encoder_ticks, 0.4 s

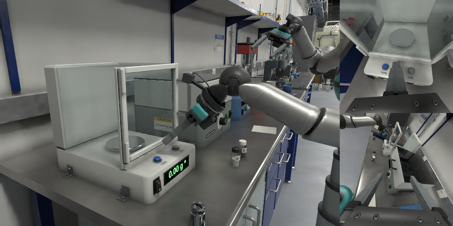R joints 42 58 -8 133 -80 74 -30, 353 -93 1243, 39 77 -51, 89 -18 41, 80. L joints 2 44 25 101 -138 71 2, 451 497 1016, 70 17 -70, 24 -97 0, 0. Torso joints 330. Camera 121 997 1238, 52 -82 -24, -84 -54 -1
2521,2703,1956,3566,1133,2891,1706,80,2068,2548,2338,3194,476,2857,2072,0,330

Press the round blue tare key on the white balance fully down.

2521,2702,1955,3566,1132,2891,1706,80,2073,2559,2348,3075,513,2774,1986,0,330
